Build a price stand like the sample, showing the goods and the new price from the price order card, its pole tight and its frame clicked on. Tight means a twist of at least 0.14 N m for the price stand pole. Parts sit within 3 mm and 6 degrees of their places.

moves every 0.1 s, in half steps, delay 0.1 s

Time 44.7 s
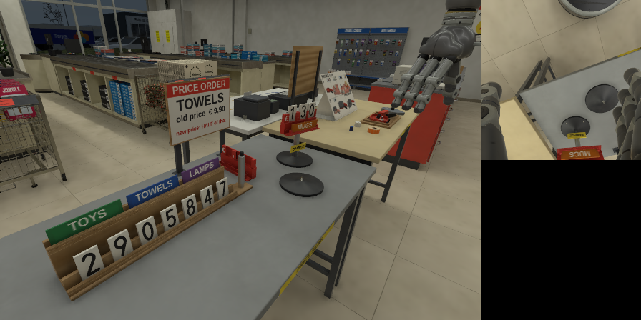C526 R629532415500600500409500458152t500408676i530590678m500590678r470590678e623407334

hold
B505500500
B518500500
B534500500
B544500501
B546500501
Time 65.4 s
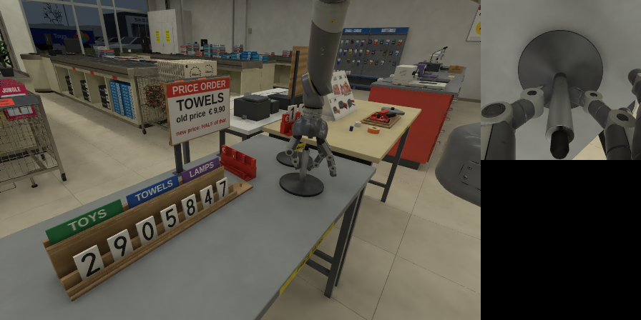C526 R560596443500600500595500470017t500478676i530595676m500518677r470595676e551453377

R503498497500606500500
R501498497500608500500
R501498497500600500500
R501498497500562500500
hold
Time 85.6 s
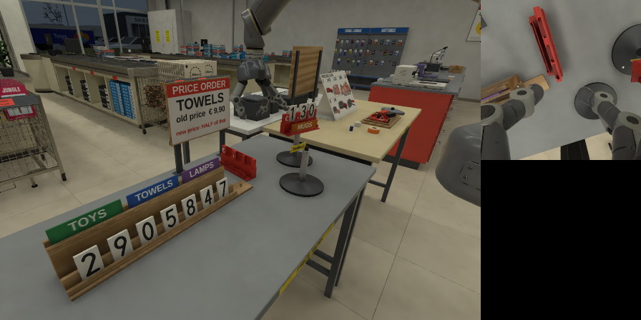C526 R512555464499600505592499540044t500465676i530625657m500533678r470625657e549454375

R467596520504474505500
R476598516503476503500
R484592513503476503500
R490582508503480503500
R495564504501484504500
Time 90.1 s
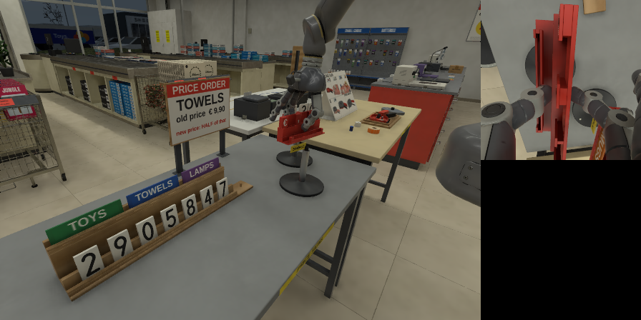C526 R554559446493600495436499577017t500479675i530599675m500519678r470596676e583427378

R530522488497476499500
R516524491500482500500
R507516495
hold
R500498500499500498500
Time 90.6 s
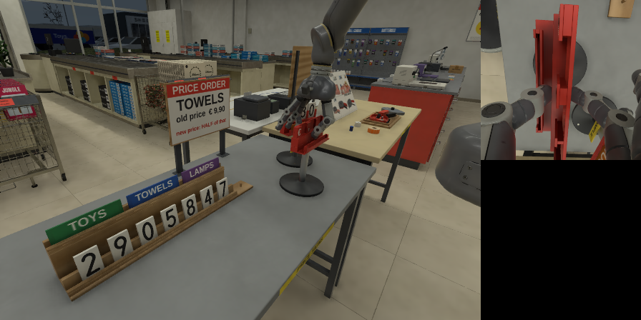C526 R559565443494600494424500565017t500479675i530599675m500519678r470596676e587426380

hold
hold
R502506499501500504500
R504514500503500507500
R504516500
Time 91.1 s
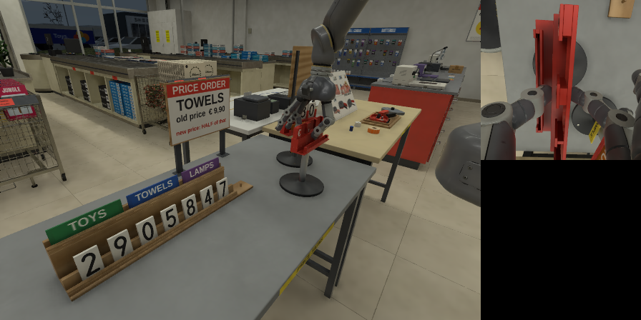C526 R559566443493600494424498565017t500479675i530599675m500519678r470596676e587427381

R502516499501502502500
R499516498
R500516500
R501514502
R500510500
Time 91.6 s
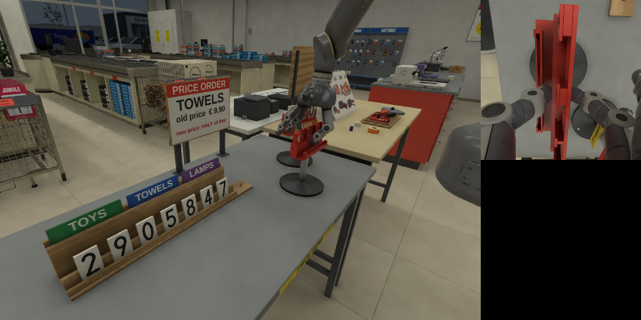C526 R560570443491599495425497566017t500479675i530599675m500519678r470596676e588428383

R502508499
R502506499
R502500499
R500494500
R500492500
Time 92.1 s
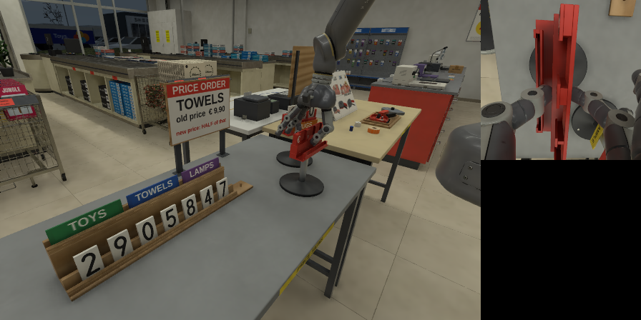C526 R560571443491599495425497566017t500479675i530599675m500519678r470596676e588429383

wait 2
R502496499t500512495m500479491
R502492499t500501500m500499500
R502470499t500498500m500501500
R499442498t500498500m500502500
R486422493t500497499m500503499
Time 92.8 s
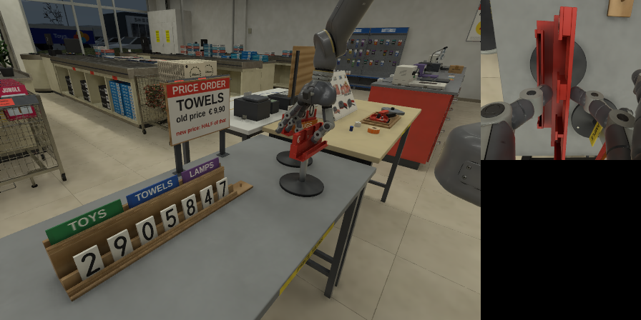C526 R560566443491599495425497566020t500477676i530599675m500521679r470596676e589427382

R465422484499500498500t500502501i500526482m500498500r500529481
R437442472t500505499i500524483m500491497r500527482
R413466462500500496500t500502501i500521484m500496500r500524483
R404484455t500505498i500506494m500491497r500507494
R400494454t500512496i500501499m500482493r500496503e449506475
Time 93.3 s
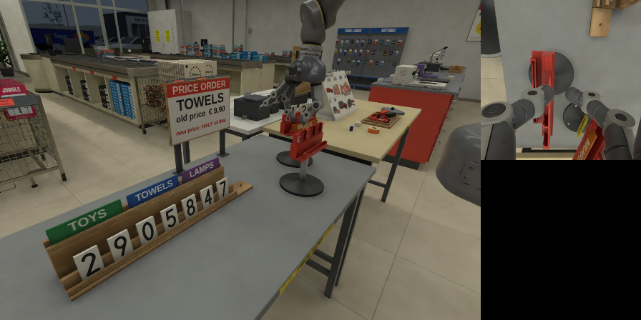C526 R544550436493600496425497566014t500479675i530619662m500516677r470622659e586420371

R401502453499498498500t500500501i500503497m500502501r500502499e446510479
R401506453500498496500i500506495m500508503e449514482
R401510453e451520485
R401514453501500497500t500497501i500508493
R404516455i500503497
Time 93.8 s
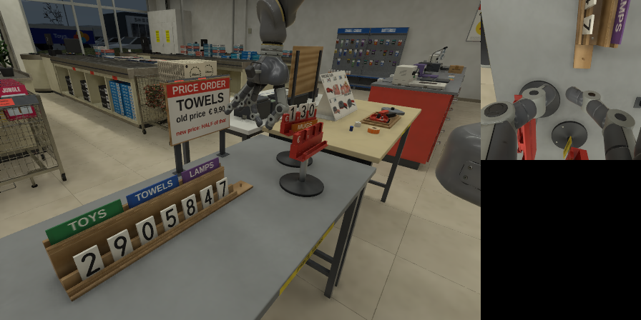C526 R517552423496600496424500565014t500480676i530623659m500517678r470624657e572423365

R402518455502500499500
R403520457
R404522455499500498500
R405524456501500497500
R405526456
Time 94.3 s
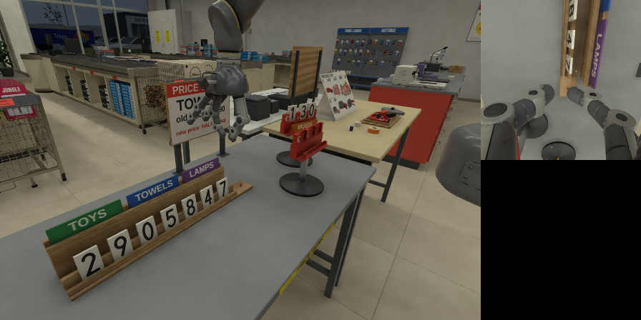C526 R493557412498600496424501566015t500479676i530624657m500518678r470624657e557432362

R406528454502498499500
R407532456502498499500
R407534457502500499500
R408538459499500498500
R413542462
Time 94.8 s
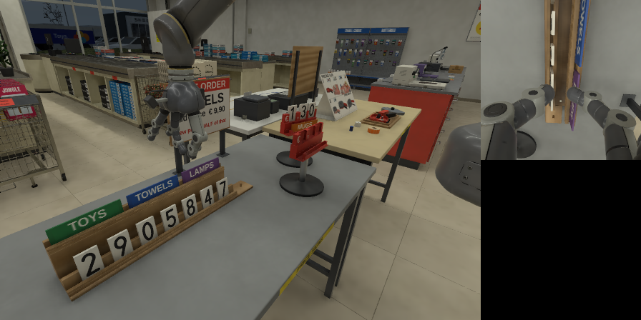C526 R464566399501600497424503565016t500479676i530624657m500518678r470624657e540448357

R423546464502500499500
R441546472
R460544482
R483526494
R496508500
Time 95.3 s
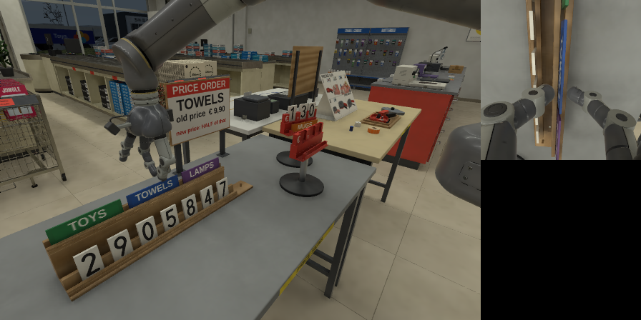C526 R448578391503600498424504565016t500479676i530624657m500518678r470624657e529471354

hold
hold
R500516500500500500500t500503500m500497500
R502532499499500498500t500504499i500499501m500495499r500499501
R502532499t500503500i500501500m500497500r500500499
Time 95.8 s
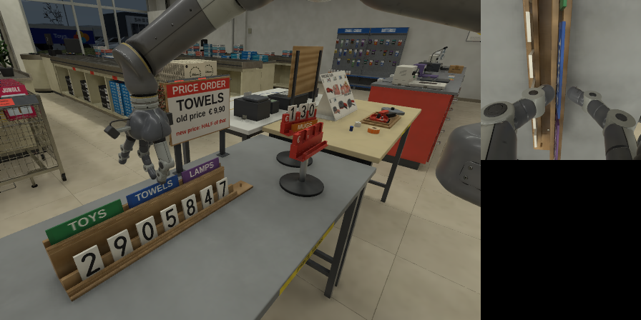C526 R448581391503600498424504565014t500480676i530624657m500517678r470624657e529473354

R498522501t500504499i500499501m500495499r500499501
R500512500t500503500i500500499m500498500r500501499
R501504502t500505500m500496500
Ri500502498m500497501
Rt500504500m500496500
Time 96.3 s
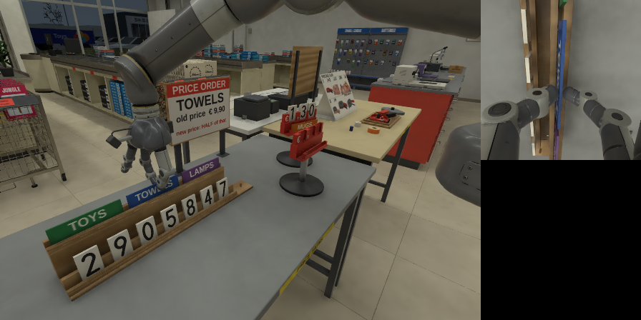C526 R447585391503600498424504565003t500485676i530620661m500512678r470624657e528477354

Rt500499500m500499500
R502498499t500504498i500503497m500494497r500498502
R503484501t500508496i500499501m500488494r500493506
R510468503t500512495i500495504m500483492
R532456511501500502500i500493506r500492506
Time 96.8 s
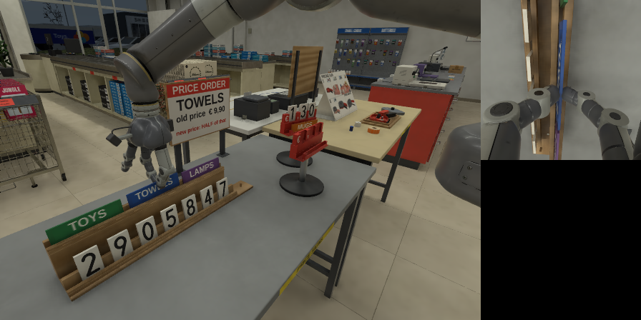C526 R448583391503600498424504565000t500487675i530619662m500510677r470621660e528476354

R557454518501500504500t500510496i500492506m500485493r500492506
R577450525502500506500i500493505r500492506
R587452528502500506500i500495503r500492505
R590454531501500504500r500492505
R592456530501500504500i500501499r500492505e555420504
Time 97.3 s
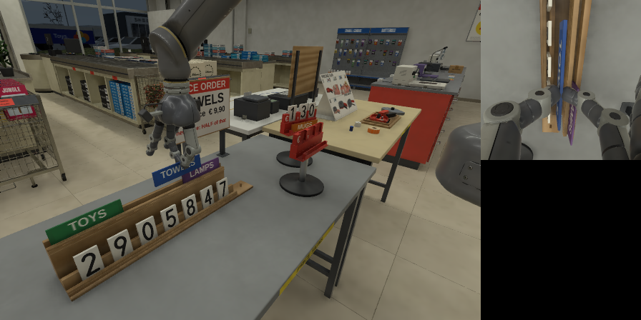C526 R463571396499600500424499565000t500488675i530607671m500510677r470611668e538451356

R593458532501500504500r500492505e557426503
R593458532501500504500r500492505e561434506
R593460534501500502500e563440507
R593464532499500503500e563446507
R593464532501500504500
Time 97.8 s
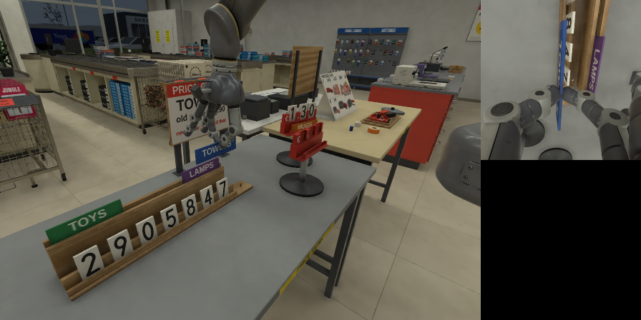C526 R491559406493600501424494565000t500488675i530603673m500510677r470599675e556430357

R593466534501500504500
R595466533501500504500
R596468535501500504500
R596470535501500504500
R596474535501500504500
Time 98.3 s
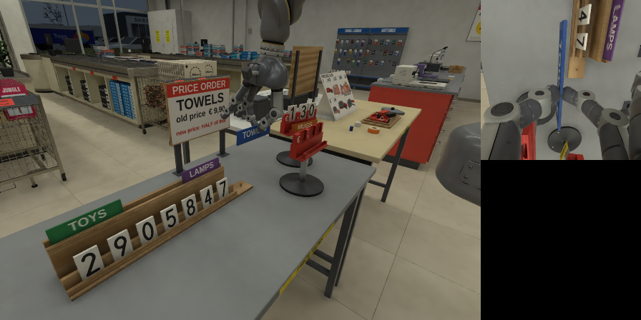C526 R517550415488599503424489565000t500488675i530603673m500510677r470598676e574417358

R596476535501500504500
R596478535501502504500
R597482537501502504500
R597486537500500504500
R597494538500500504500
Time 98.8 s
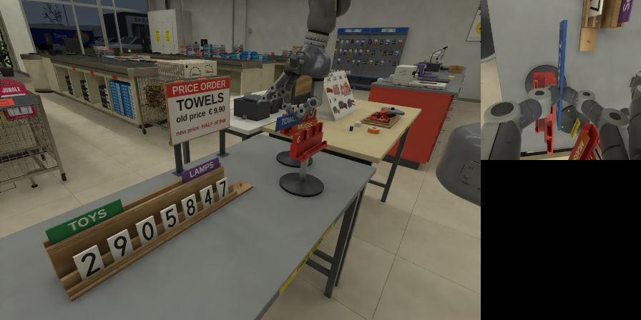C526 R544544425483598505425484565000t500488675i530603673m500510677r470598676e591410357

R596504541501500504500
R591524539501500504500
R580542537501500504500
R551562529501502504500
R521572520503502503500
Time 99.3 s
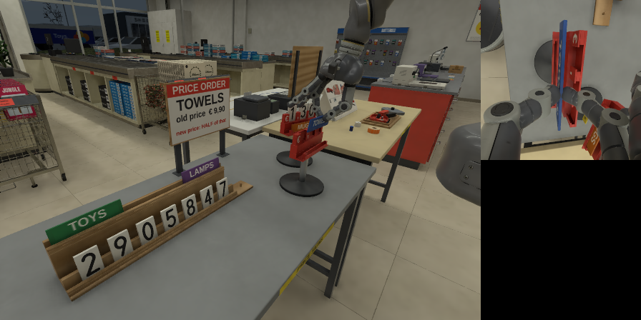C526 R568550435479598506426480564000t500488675i530603673m500510677r470598676e602411363

R502566510503500501500
R495550504
R496526501
R498508501
hold
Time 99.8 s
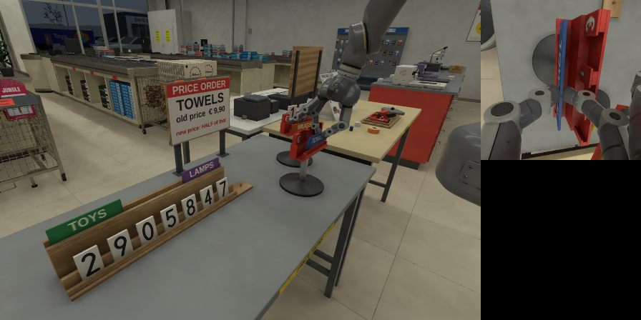C526 R569563437478597507426479564000t500488675i530603673m500510677r470598676e602417375

hold
R499500498501500504500
R499502496502500506500
R501508497502500506500
R500514500
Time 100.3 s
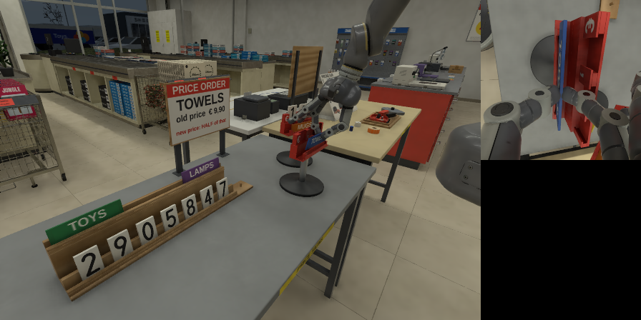C526 R568563437476597509427476564000t500488675i530603673m500510677r470598676e604417375

R500510504497500499500
R500502511497500497500e480506504
R503498514e482506503
R505500513499500496500e489506504
R505504507501502493500
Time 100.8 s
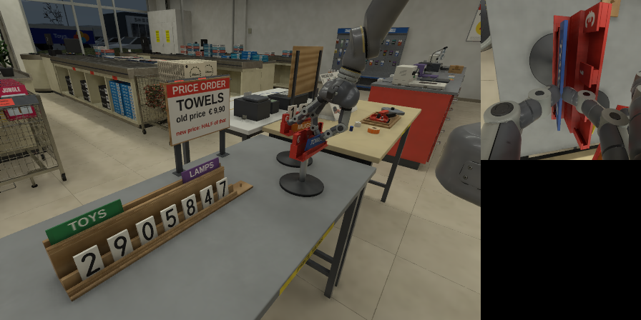C526 R568565439476597507427477564000t500488675i530603673m500510677r470598676e602419377

R497508499508502493500
R493506494510502494500
R497506493512502497500
R499510496513500506500
R500512496513500512500
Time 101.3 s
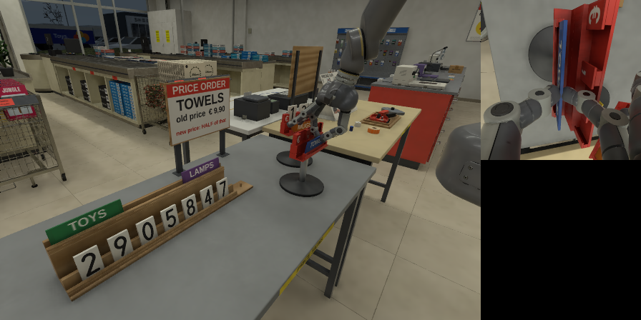C526 R569566439480597515427475564000t500488675i530603673m500510677r470598676e599419375

R500514496512500514500
R499516498512500514500
R497514499509500511500
R497512499
hold
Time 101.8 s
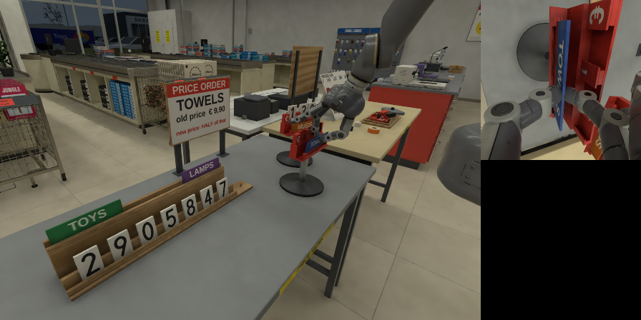C526 R569567439471592525431461561000t500490674i530603673m500511677r470598676e616419378

hold
Rt500506498i500505497r500501499
Rm500482492
R495496498
R494482496r500498501e492488486
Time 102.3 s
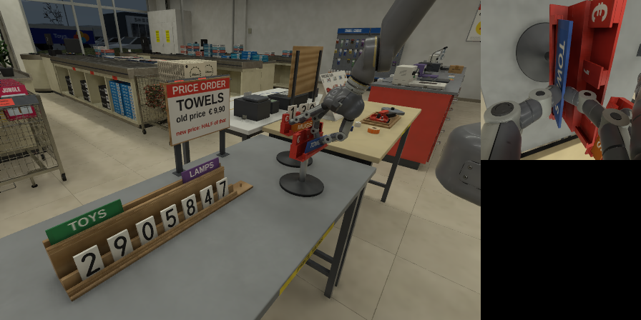C526 R569569439470592525431461561000t500489674i530606671m500511677r470598675e617420379

R494476496498498501500e478482477
R496480495488498498500e455486479
R498486494480498493500e442494485
R500488496477496492500e447500491
R500490496480498493500e460502497
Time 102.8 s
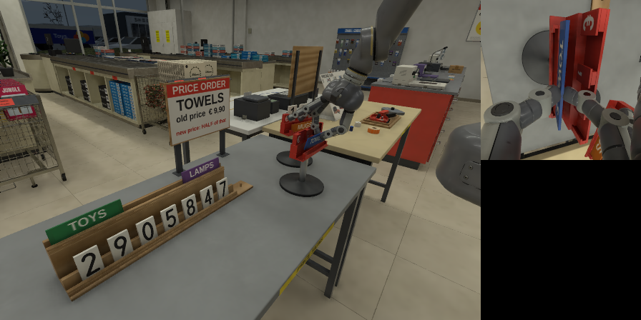C526 R568564437472595515429469563000t500489675i530608670m500510677r470596676e609417375

R501494497
R502500499497500497500
hold
hold
R500506500501498502500
